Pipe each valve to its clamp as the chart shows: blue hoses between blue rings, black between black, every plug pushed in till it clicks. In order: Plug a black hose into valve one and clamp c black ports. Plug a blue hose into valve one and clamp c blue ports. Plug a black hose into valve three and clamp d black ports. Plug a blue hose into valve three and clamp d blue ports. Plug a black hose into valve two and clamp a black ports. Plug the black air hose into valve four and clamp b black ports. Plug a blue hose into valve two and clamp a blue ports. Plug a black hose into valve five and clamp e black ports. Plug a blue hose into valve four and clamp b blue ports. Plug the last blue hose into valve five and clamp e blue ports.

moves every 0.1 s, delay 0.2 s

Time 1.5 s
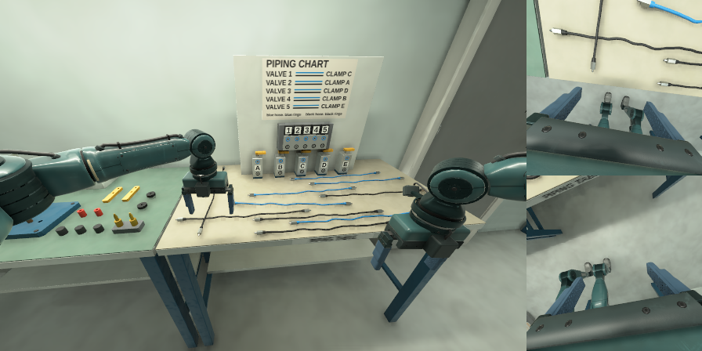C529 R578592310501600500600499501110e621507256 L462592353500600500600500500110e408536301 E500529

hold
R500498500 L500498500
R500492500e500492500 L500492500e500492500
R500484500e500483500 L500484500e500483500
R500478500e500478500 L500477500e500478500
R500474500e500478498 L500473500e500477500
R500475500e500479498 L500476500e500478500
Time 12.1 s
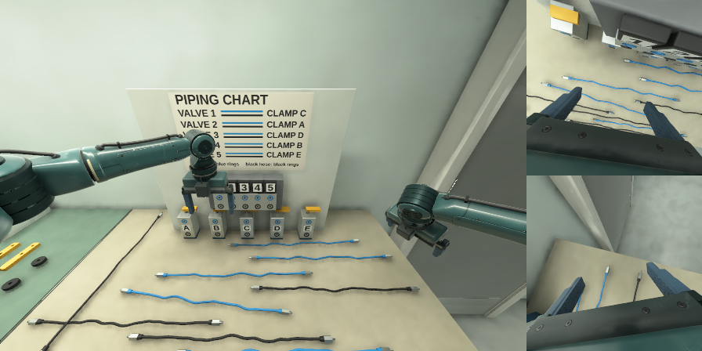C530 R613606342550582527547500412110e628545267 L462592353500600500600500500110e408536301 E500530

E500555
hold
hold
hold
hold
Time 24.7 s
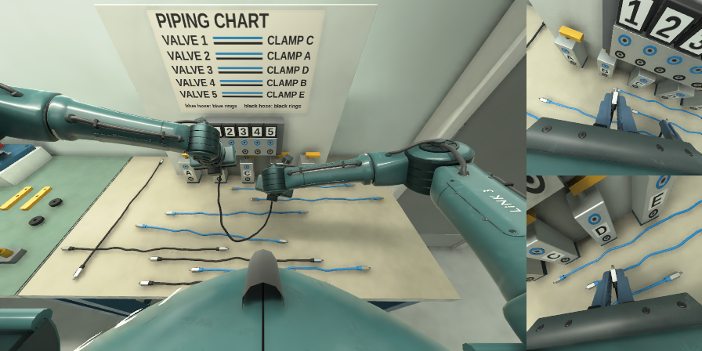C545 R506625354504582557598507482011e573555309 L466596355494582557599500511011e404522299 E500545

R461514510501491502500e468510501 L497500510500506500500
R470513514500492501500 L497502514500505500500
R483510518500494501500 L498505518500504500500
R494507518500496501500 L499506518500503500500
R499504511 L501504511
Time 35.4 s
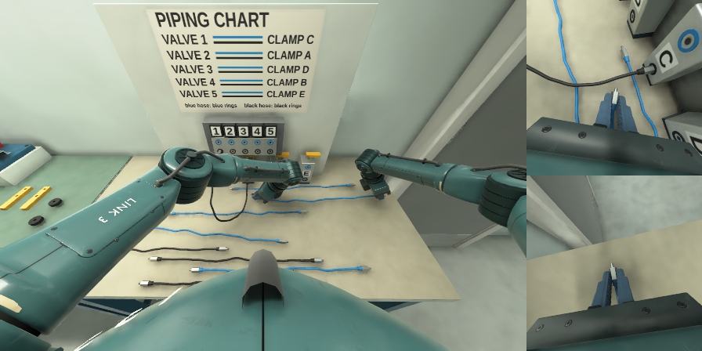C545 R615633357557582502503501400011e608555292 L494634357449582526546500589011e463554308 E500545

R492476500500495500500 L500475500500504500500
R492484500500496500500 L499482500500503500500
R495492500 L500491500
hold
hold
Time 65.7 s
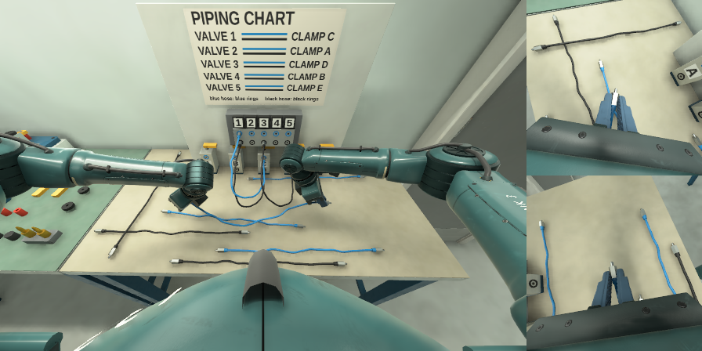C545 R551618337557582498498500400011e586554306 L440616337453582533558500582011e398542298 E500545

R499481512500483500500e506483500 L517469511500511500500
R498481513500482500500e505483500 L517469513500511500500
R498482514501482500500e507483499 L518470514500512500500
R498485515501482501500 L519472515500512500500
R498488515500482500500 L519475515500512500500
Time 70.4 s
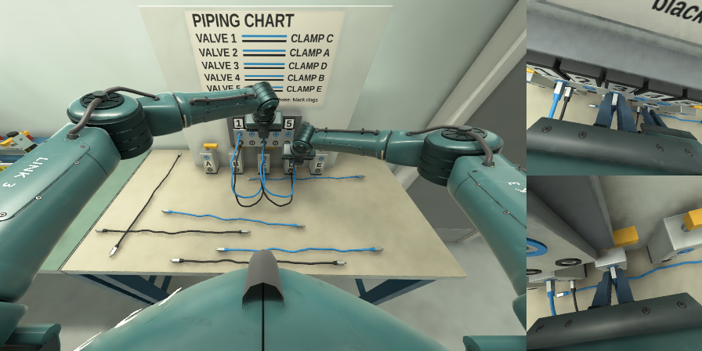C545 R531617389501584555600499500011e582548310 L502589390501583556600500498011e443536314 E500545

hold
R500501517
R500501518
hold
hold
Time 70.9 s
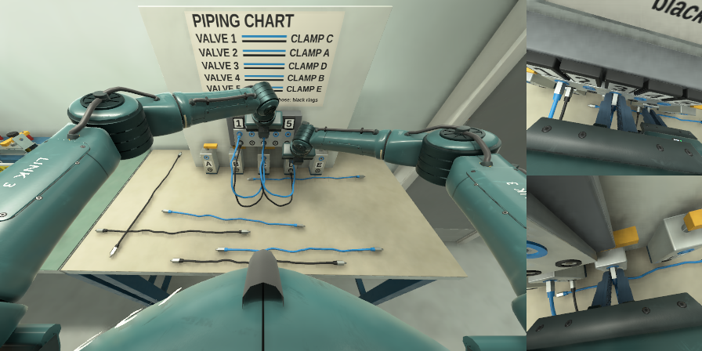C545 R531617389501584554600499500011e581548310 L502589390501583556600500498011e443536314 E500545

R500500510 L499501505
R500500504 L499501501
R500500501 L499501500501500500500
R500500500 L499501499
R500500500
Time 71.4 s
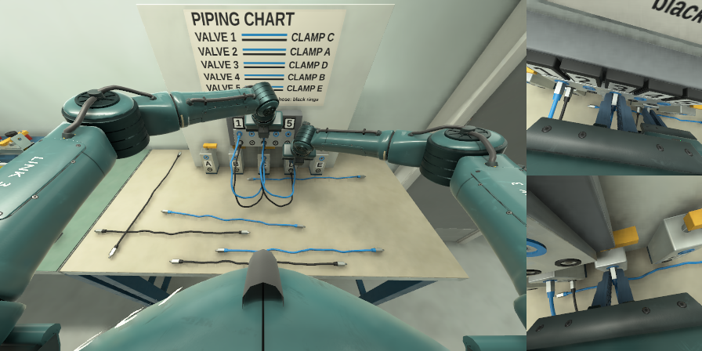C545 R531617388500583556600500500011e583548307 L502589388501582557600500498011e441535312 E500545

hold
hold
R500500499
R500500499500500500514 L499501499500500501515
L499501499500500501514
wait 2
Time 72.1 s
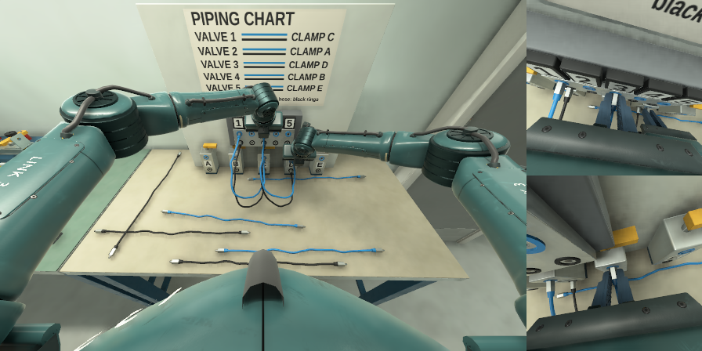C545 R531618387500582557600500500017e584548307 L502590388501582558600500498019e441536312 E500545

hold
hold
R500490495 L500494496
R500479488500501500500e511484497 L499488492500499500500
R501470480500503500500 L496482487500496500500
R504468475500506500500 L492480481500494499500
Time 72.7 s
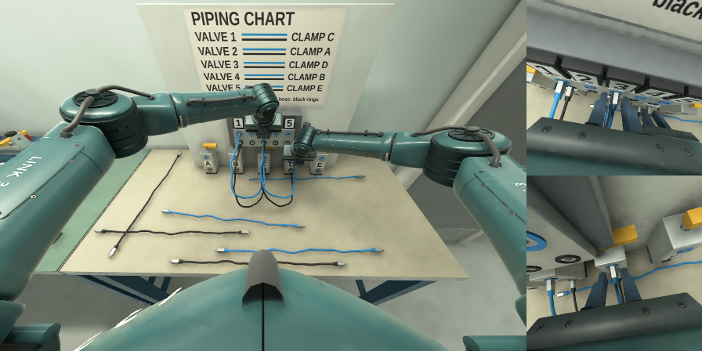C545 R531615386500582557600500500025e586545306 L502588387501582558600500498025e440534312 E500545

R508475470500508500500 L484481472500492499500e478481496
R512485467499509500505 L477486465500490500504
R515494467499510500500 L472491461499489500500
R516501467499510499500 L469495460499488500500
R516506468500510499500e514500492 L467500461499488500500
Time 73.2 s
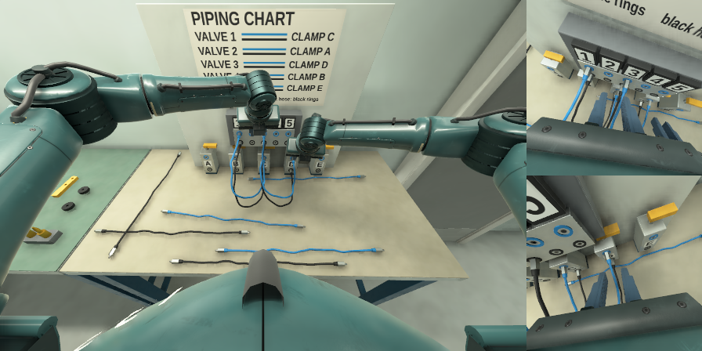C545 R536602371507582557599501487030e596538302 L494579373493582557599500512029e428526310 E500545

R516509467500510500500e513501492 L466505460499488501500
R516510466499511500500e513503492 L466511461500488501500
R515511465499511500500e511505493 L467516462500488500504
R513511466499511499505e507505496 L467521465499487500500
R513511466499512499504 L468526467499485500500e482508493
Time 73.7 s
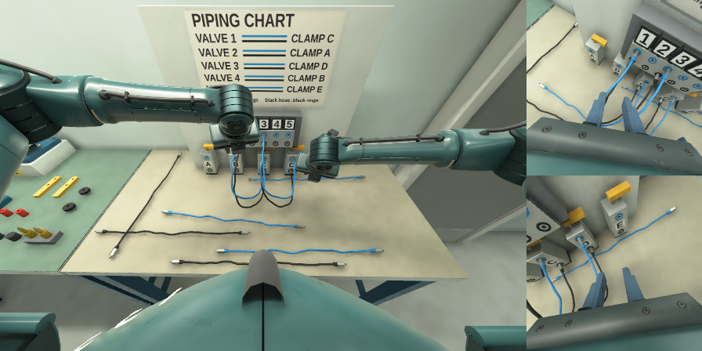C545 R544606353518582555595501468030e603540298 L476581352481581555594500533030e413526305 E500545

R511512465499513500500 L470530468499485500500
R510512465500513500500 L472532468499485500500
R509512464500514499500 L472533467499485501500
R509511464499514499500 L473532467500484501500
R508510463499514499500e497511501 L475531465500483500500
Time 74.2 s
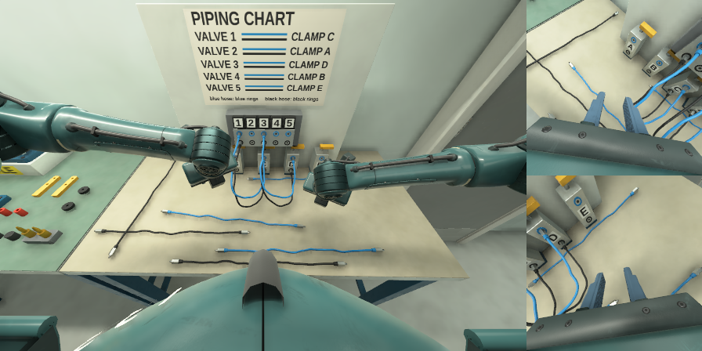C545 R550611334530582549585501448034e605544296 L460595334468582547582500557033e404533301 E500545

R508510461499515500500e496511501 L476529462499483500500
R508510460500516500506 L477526460499483500500
R508510460500517499500 L478525459500483500500e491519494
R507510461499517499497 L478525459500482500500e493520493
R506512463499517500500 L480524461500482500500e493522492
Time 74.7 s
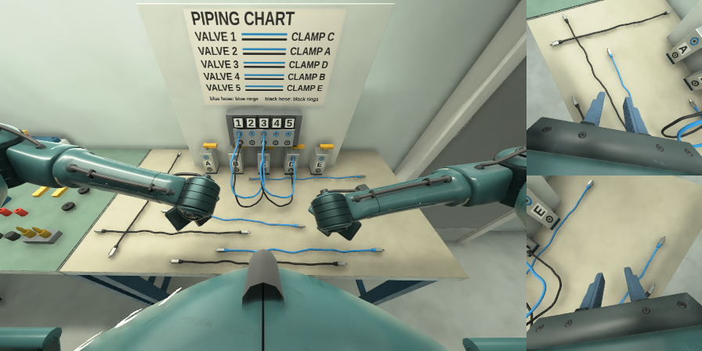C545 R555617313542582539567501426040e604552296 L447611314455582535561500579033e399544298 E500545

R506515470500516500500 L483524467500484500500e494521492
R505518478500513499500 L487525475499487500500e496519493
R503520488500508499500 L493524487499491500500e500514497
R501519496499504500500 L497521496e502511499
R500511500 L499512501500499500500
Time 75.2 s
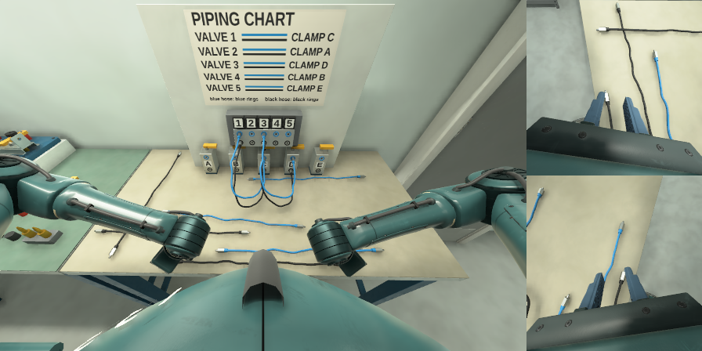C545 R558625297552582526545500410037e601562295 L438624297447582521536500593033e397554295 E500545

hold
hold
hold
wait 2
L501499500
hold
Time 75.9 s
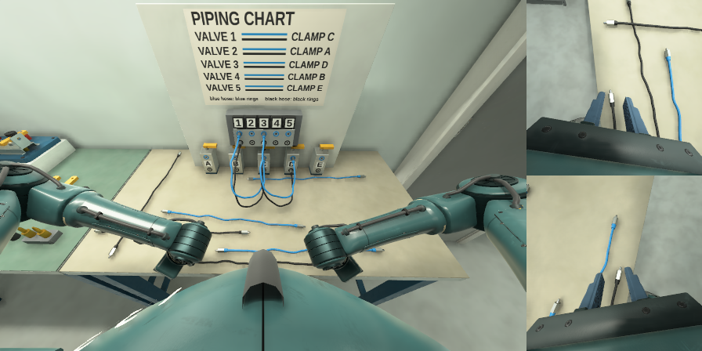C545 R558629297552582524543500410037e601563295 L437628297446582519534500594033e397556295 E500545

hold
hold
R501511500 L497512502500499500496
R502522500500499500500 L494523503500498500495
R502524500 L494525502500498500500
R501521499500499500500 L496522501500498500500
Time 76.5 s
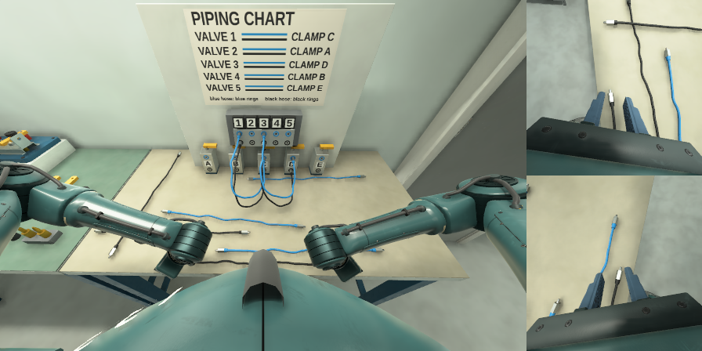C545 R558632297552582524543500410037e601565294 L437632297446582519533500594029e397558294 E500545

R501518499 L499519501
R500515500 L500516501
R500509501 L500510500
hold
R500504500500500501463 L500504500500500500472
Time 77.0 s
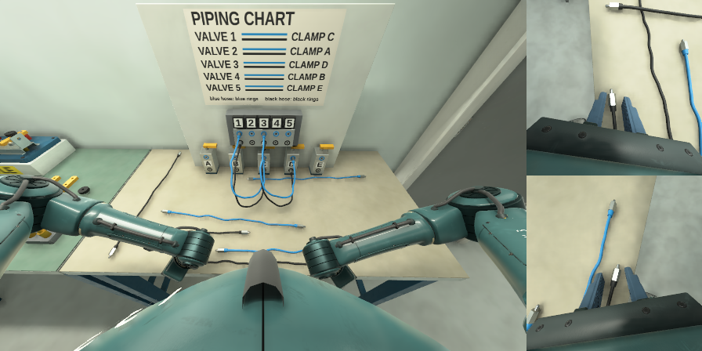C545 R558641297552582525544500410037e600569293 L435641298445582518531500595028e398562294 E500545

Re499499501
hold
hold
L499504500
hold
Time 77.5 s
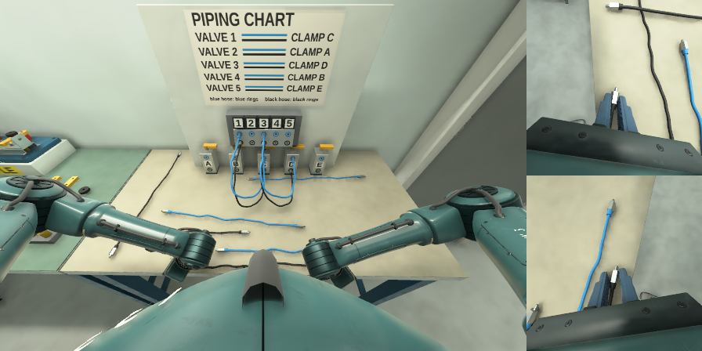C545 R558641297552582526544500410012e599569294 L435641298444581518531500595012e399563294 E500545

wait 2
R500500502
R500497502
R499496501500500500500
R497497499
R497501499
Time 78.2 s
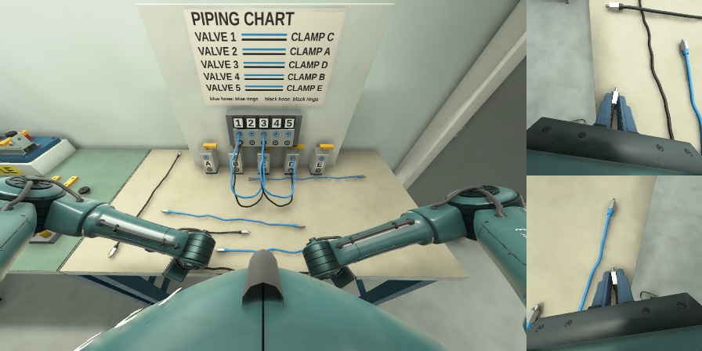C545 R558640297551582525544501410011e600568293 L435641298444581518531500595011e398563294 E500545

R499505500500500500514
R500506501500500500506
R499504500
R498503498
R495501497
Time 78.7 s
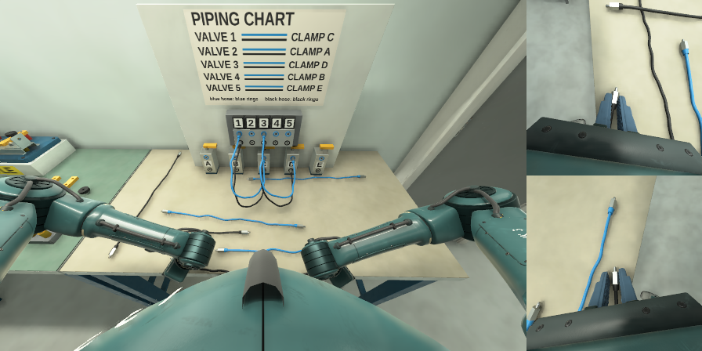C545 R557641297552582526544501410017e599569294 L435641298445581518531500595011e399563294 E500545

R495503497
R497504498
hold
R499505499499500501483
hold
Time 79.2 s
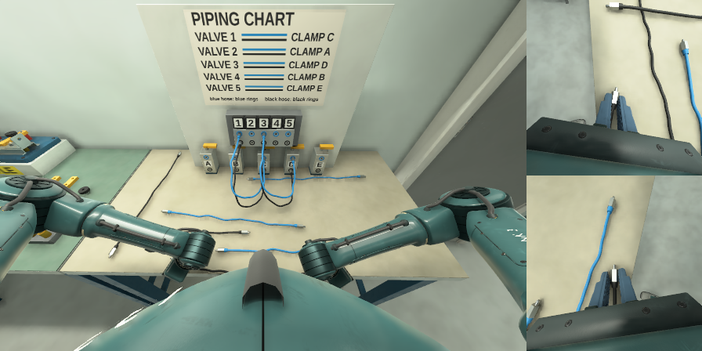C545 R556641296552581526544501410017e598570294 L435641298445581518531500595011e399563294 E500545

hold
hold
hold
hold
hold
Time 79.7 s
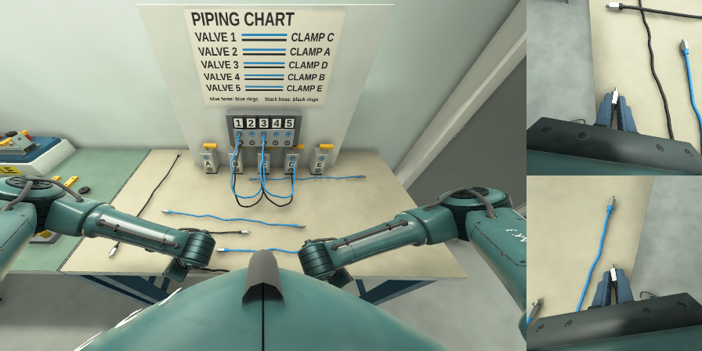C545 R556641296552581526544500410011e598570294 L435641298445581518531500595011e399563294 E500545

R499494500 L500494501
R498483500499499501500 L501482501499501499500
R497468502500498500500e502484506 L502467501500502499500
R496460503500497500500e501479508 L503460502500503500500
R494459507500495500500e500479508 L503460505500505501500
R493463510500494499500e499481508 L503465509500506501500
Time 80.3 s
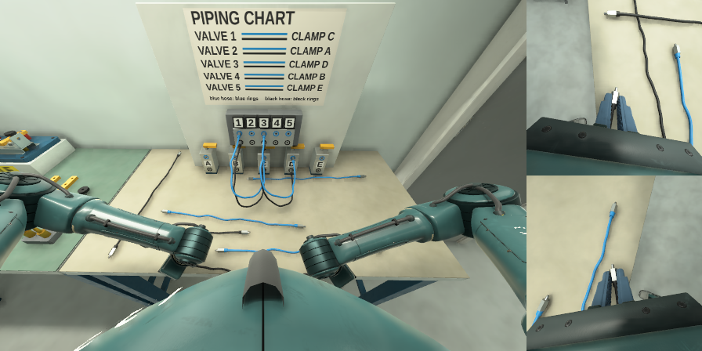C545 R555631296550582526546500411011e599564296 L436631298446582519533500594011e396557294 E500545

R493472511500494499500e497484507 L503475509500506500500
R494482510500494500500 L502484508500505500500
R496492506 L501492505500503500500
hold
R500500501 L500500501
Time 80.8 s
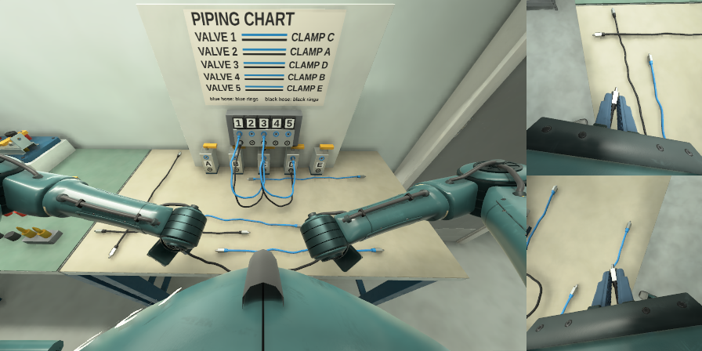C545 R552616301548582531555500416011e598557299 L438617302448582524542500591011e394549294 E500545

hold
R499499502500499500500 L500500501500501500500
R495493509500496500500e496486506 L501495507500504500500
R490486518500491500500e494473510 L502490515500508500500
R485481529500487500500e494471509 L502488525500512500500
R480479537500484500500e494475507 L503489533500515500500
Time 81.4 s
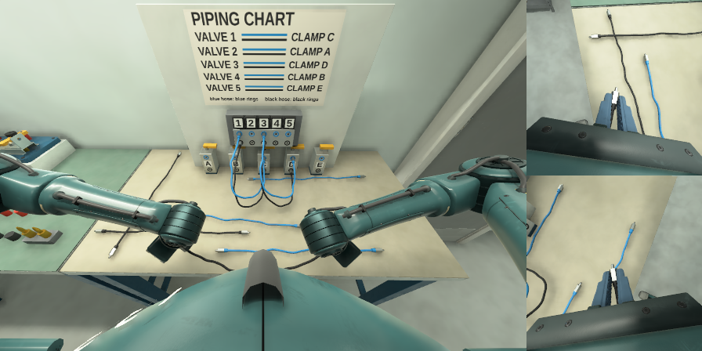C545 R550614304546582534558500419011e597551301 L438616305449582527546500589011e394547294 E500545

R476479542500482501500e494479505 L503493537500517500500
R474480544501482501500e492481505 L503497538500518500500
R472480544501482501500e490483506 L502501539501519500500
R469479541501482501500e486483506 L502503538501518500500
R467478538501484501500 L503506537500517500500
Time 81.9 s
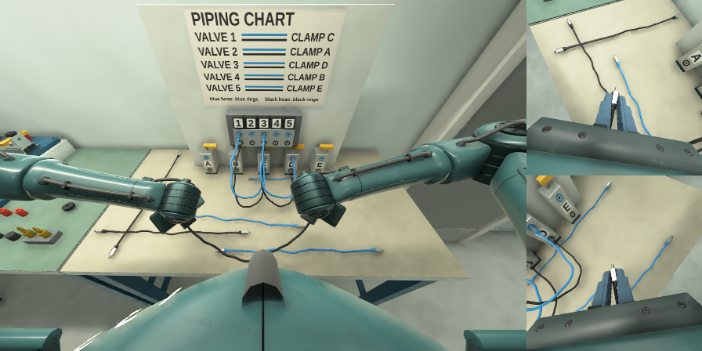C545 R539603325534582546580500440011e593540304 L439612323459582540570500571011e391541292 E500545

R465477536500485500500 L503509536500517500500
R463477533500486500500 L502511534500517500500
R461476531501487501500 L502512533500517499500
R460477530501487501500 L502513533500516499500
R460479530500488500500 L502514533500516500500e503501503
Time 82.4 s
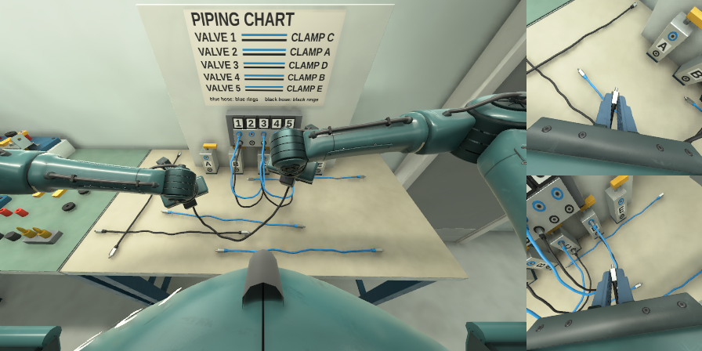C545 R520591345520582553594500465011e582533308 L441616342474582551589501545011e390541291 E500545

R460485531500488500500 L502514535500516500500e504500504
R460492534501489501500 L501512537500516500500e507501506
R464504537501489501500 L500511538500515500500e508502507
R470517538501490501500 L500511539500514500500e511503509
R480527536501491501500 L499516536500512499500e514507511
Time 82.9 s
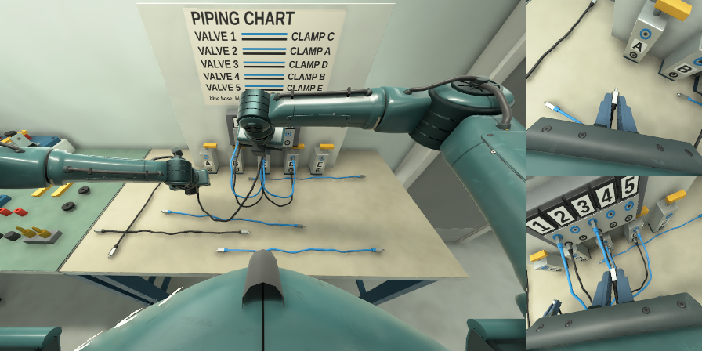C545 R498583362508582556599500486011e565532312 L442623362490582556599501517011e393542294 E500545

R488531532501492501500 L499520531500509499500
R495529524 L500521523500506500500
R500522516500498500500 L501518515
R501512507 L500511507
hold
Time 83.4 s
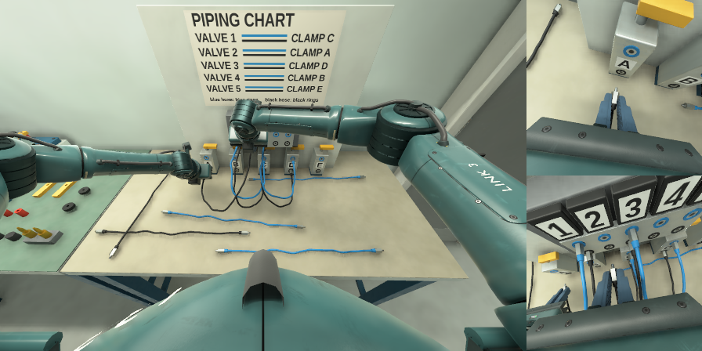C545 R490597378500582557600500499011e556542312 L441633379500582557600500500011e401547299 E500545

hold
hold
hold
hold
R500500500
L500501500
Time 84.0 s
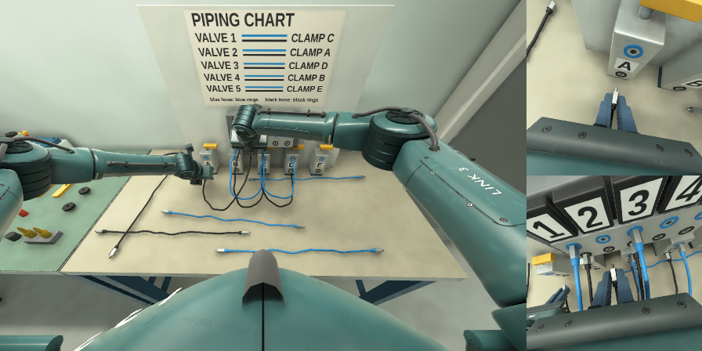C545 R490599379500582557600500499011e556542312 L441635380500582557600500500011e402548300 E500545

hold
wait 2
R500500506 L501500505500501500500
R500500511 L502501510
R500501513 L503502512
R500500512 L502501511
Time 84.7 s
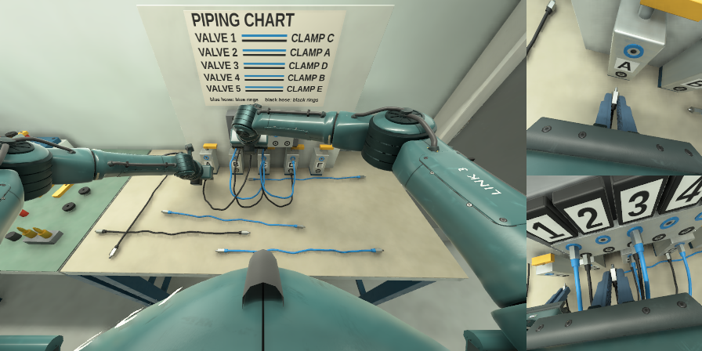C545 R490598381500582557600500499011e554543312 L442635381500582557600500499011e403548301 E500545

R500499511501500500500 L501500509
R499500509 L500500509
R500501509 L501500509
R500501509 L500500508
R500501509 L500501508
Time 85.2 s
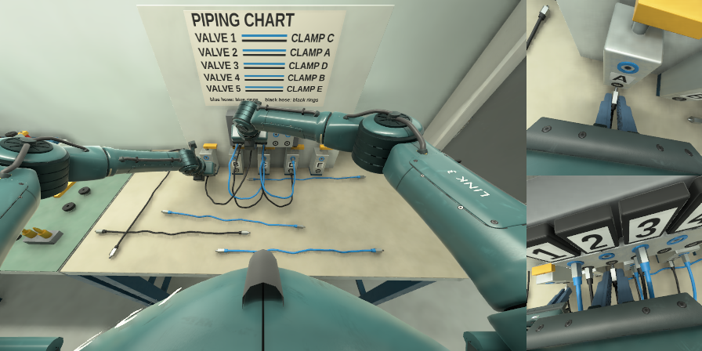C545 R490599387500582557600500500011e551544312 L442635387500582557600500499011e407550303 E500545

R500501510 L500500510
R501501510 L500501509
hold
hold
R500501505
